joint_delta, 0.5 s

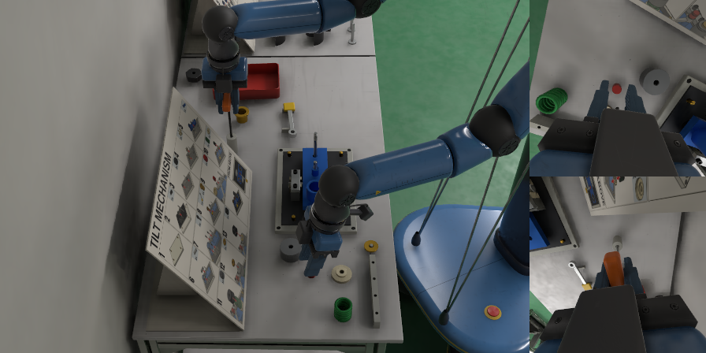R joints 1 46 55 0 -101 -66, 687 -224 144, 0 0 -100, 90 -43 0, 21. L joints -3 32 61 2 -79 -8, 677 177 45, 24 -4 -97, -19 -98 0, 30. Torso joints 754. Base. Camera 1071 986 1286, -24 -63 -74, -92 40 -4

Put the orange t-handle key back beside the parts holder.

R499499490500512501489 B500500500
